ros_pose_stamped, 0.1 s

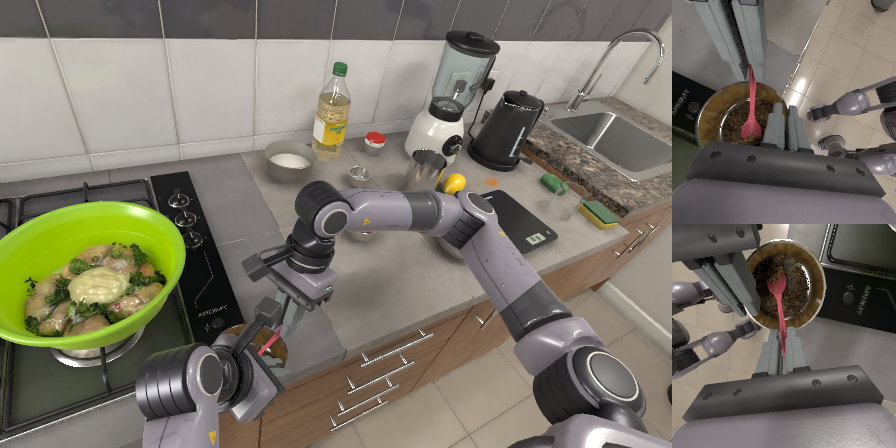R 446 -258 102, 7 30 -95, 92 -39 -6, 11. L 429 -188 86, -28 -54 -80, -88 48 -2, 8. Camera 357 43 624, 11 -73 -68, -94 -30 17
right_pose: {position: {x: 0.4464, y: -0.2582, z: 0.1023}, orientation: {x: -0.826, y: -0.542, z: -0.112, w: 0.108}}
right_gripper: {position: 0.0112}
left_pose: {position: {x: 0.4286, y: -0.1885, z: 0.0859}, orientation: {x: 0.480, y: -0.817, z: 0.171, w: 0.270}}
left_gripper: {position: 0.0079}

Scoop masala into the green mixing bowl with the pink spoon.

right_pose: {position: {x: 0.4489, y: -0.2528, z: 0.1001}, orientation: {x: -0.823, y: -0.536, z: -0.141, w: 0.128}}
right_gripper: {position: 0.0000}
left_pose: {position: {x: 0.4286, y: -0.1884, z: 0.0862}, orientation: {x: 0.480, y: -0.817, z: 0.172, w: 0.270}}
left_gripper: {position: 0.0000}
